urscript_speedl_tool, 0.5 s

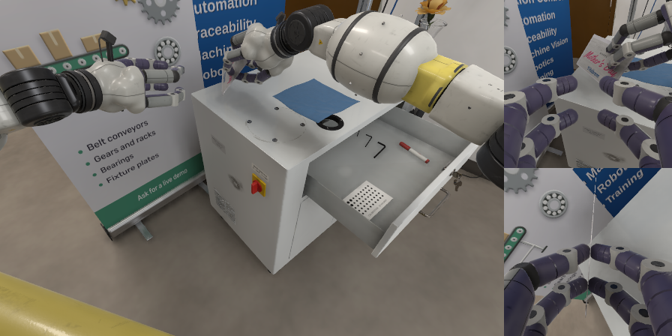R -47 392 872, -53 55 64, 78 61 13, 0, tips 29 -7 234, 29 15 234, -29 11 234, -29 -12 234. L -235 357 707, 46 31 83, 88 0 -48, 32, tips 29 29 235, 29 -28 235, -29 -28 235, -29 29 235. Camera 1402, 0 71 70, 100 0 0

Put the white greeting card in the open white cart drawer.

speedl(in_tool([0.012, 0.106, -0.128, -0.31, 0.08, 0.08]), a=5) # right
rq_move(255) # right
set_thumb([0.000, 0.000, 0.000]) # right
set_index([0.000, 0.000, 0.000]) # right
set_middle([0.000, 0.000, 0.000]) # right
set_ring([0.000, 0.000, 0.000]) # right
speedl(in_tool([0.000, 0.000, 0.000, 0.00, 0.00, 0.00]), a=5) # left
rq_move(215) # left
set_thumb([0.000, 0.000, 0.000]) # left
set_index([0.000, 0.000, 0.000]) # left
set_middle([0.000, 0.000, 0.000]) # left
set_ring([0.000, 0.000, 0.000]) # left
